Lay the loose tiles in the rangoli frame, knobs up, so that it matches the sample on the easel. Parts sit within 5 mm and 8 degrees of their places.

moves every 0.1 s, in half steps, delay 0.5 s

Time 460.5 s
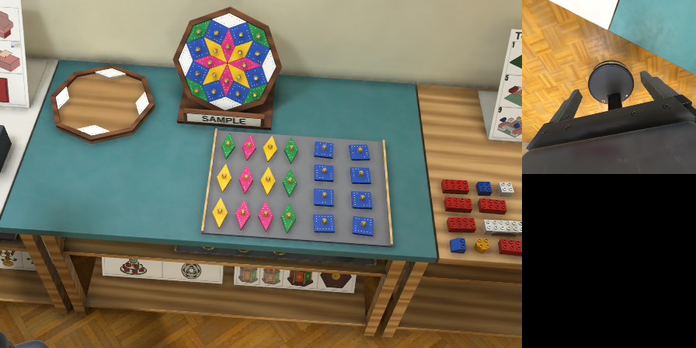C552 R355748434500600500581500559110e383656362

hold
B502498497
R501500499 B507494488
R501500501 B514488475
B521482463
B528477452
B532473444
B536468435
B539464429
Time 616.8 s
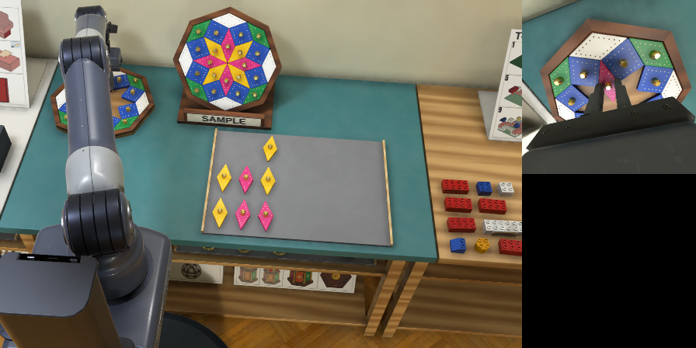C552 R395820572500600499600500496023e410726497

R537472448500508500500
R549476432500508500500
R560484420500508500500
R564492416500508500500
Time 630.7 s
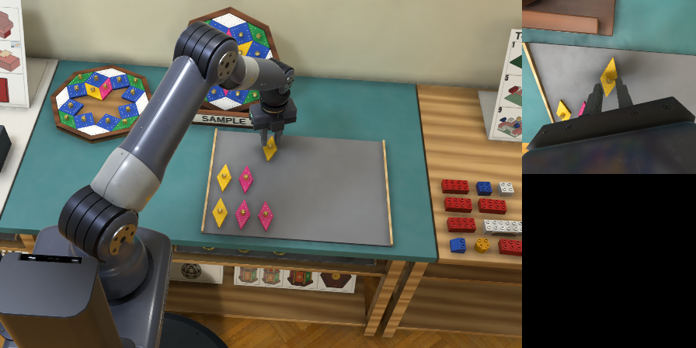C552 R511815520499600500595501530026e475697472

R500524497
R500516497
R500510497
hold
hold
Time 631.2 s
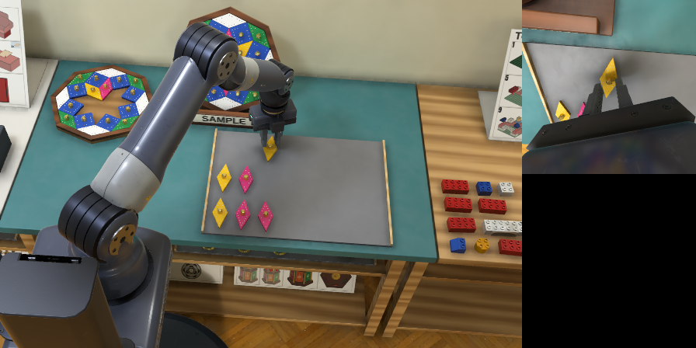C552 R511816520499600500596501530026e475698472

R500496500501500499474
hold
R499498499
hold
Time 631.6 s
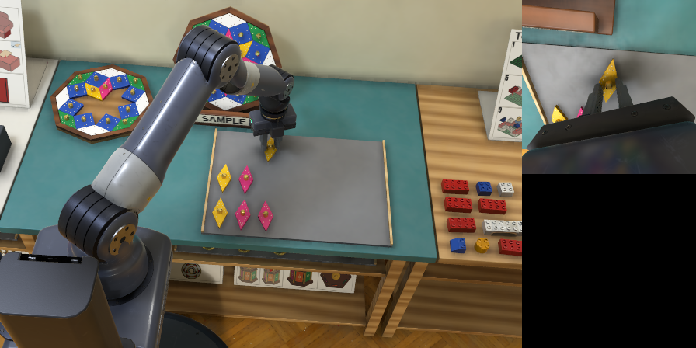C552 R511820520499600500596501530026e476700473

hold
hold
hold
hold
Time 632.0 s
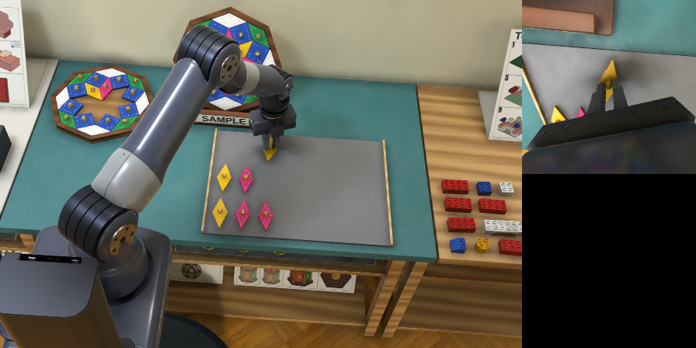C552 R511820520500600500596500530016e476700473

R499484499
R496468498500502500500
R486462499500504500500
R470468497500506500500
R451468499500510500500
R431468500499514501500
R412478501499516501500
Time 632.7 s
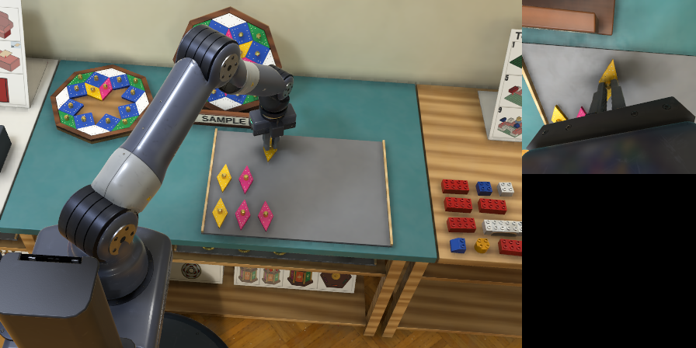C552 R511819520500600500596500530011e476699473

R398488500500516500500
R394494498500514500500
R392496500500514500500
R392498502500516500500
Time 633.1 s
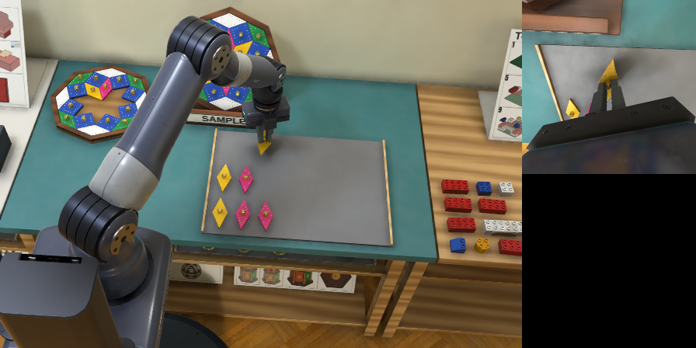C552 R505811520500600500597500525011e471692471

R396500504501516501500
R396500510500516503500
R396500515499514501500
R395500521500514500500
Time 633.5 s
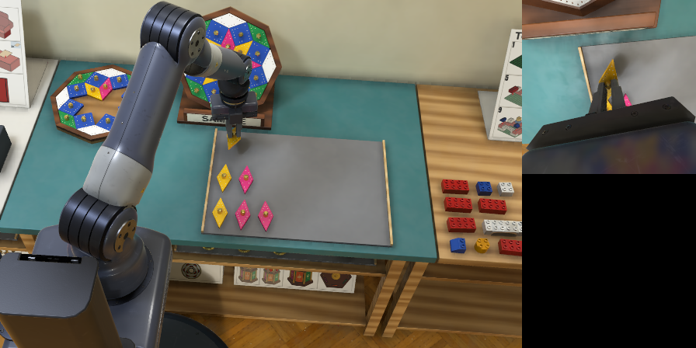C552 R484808520500600500599500513011e459685471

R401500527501516501500
R404498537501516501500
R409498549501514501500
R422498559500514500500
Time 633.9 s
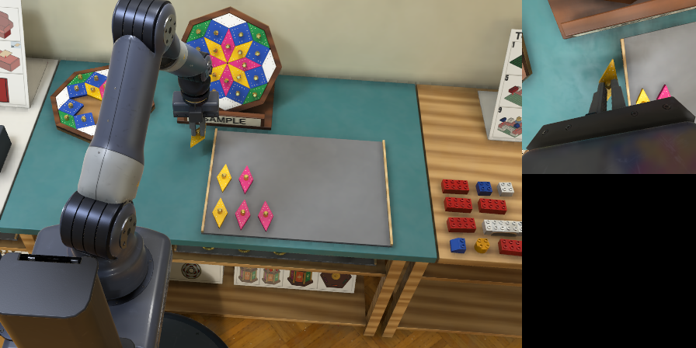C552 R461808522500600500600500501011e447682473

R428500570500516500500
R435500574501516501500
R438498577501514501500
R440500580501514501500
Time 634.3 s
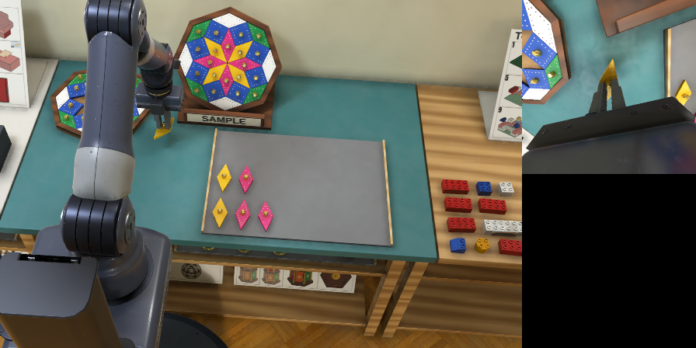C552 R438808528500600500599500489011e434683476

R439502582501514501500
R443504575501516501500
R454508563500514500500
R468512545500512500500
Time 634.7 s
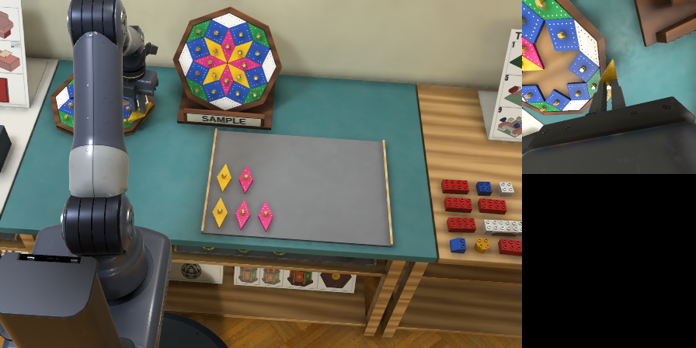C552 R422808543501600500597499478011e424690483

R478518530501508501500
R491522516503504500500
R495524507
R499512501
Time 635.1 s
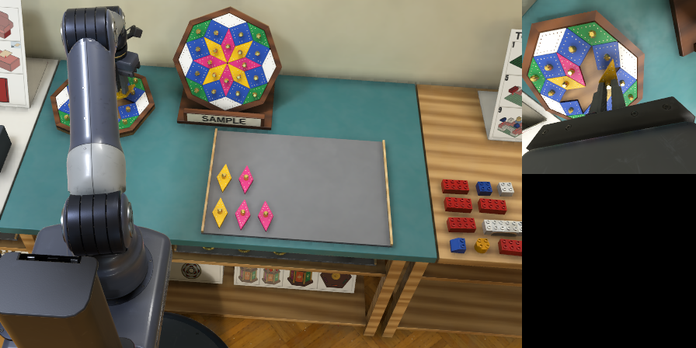C552 R409809560500600499594500467011e417704490

hold
R501498499
hold
R501498499
